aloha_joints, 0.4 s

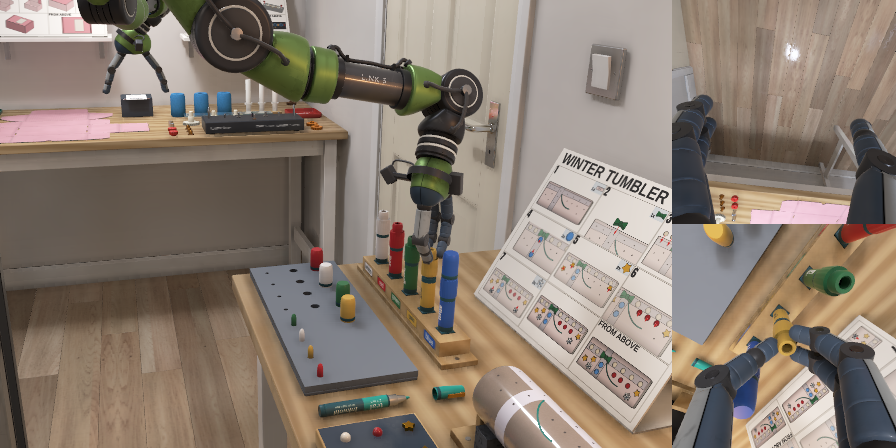R joints 4 27 53 -24 -104 -45, 581 -286 123, 8 6 -99, 75 65 10, 8, tips 0 -13 145, 12 13 146, -12 12 146. L joints 65 32 64 -38 -110 -74, 253 741 238, 0 0 -100, -100 0 0, 126, tips 0 75 145, 12 -74 147, -12 -74 147. Torso joints 841. Base. Camera 72 -1178 519, 34 88 -33, 93 -36 2
[1.135, 0.550, 1.117, -0.669, -1.922, -1.290, 1.00, 0.000, 0.075, 0.145, 0.012, -0.074, 0.147, -0.012, -0.074, 0.147, 0.064, 0.470, 0.923, -0.421, -1.814, -0.790, 0.07, 0.000, -0.013, 0.145, 0.012, 0.013, 0.146, -0.012, 0.012, 0.146, 0.841, 0.000, 0.000, 0.000]

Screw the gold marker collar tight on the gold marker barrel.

[1.135, 0.550, 1.117, -0.669, -1.922, -1.290, 1.00, 0.000, 0.075, 0.145, 0.012, -0.074, 0.147, -0.012, -0.074, 0.147, 0.088, 0.509, 0.857, -0.260, -1.900, -0.463, 0.00, 0.000, -0.003, 0.141, 0.012, 0.002, 0.142, -0.012, 0.003, 0.142, 0.841, 0.000, 0.000, 0.000]
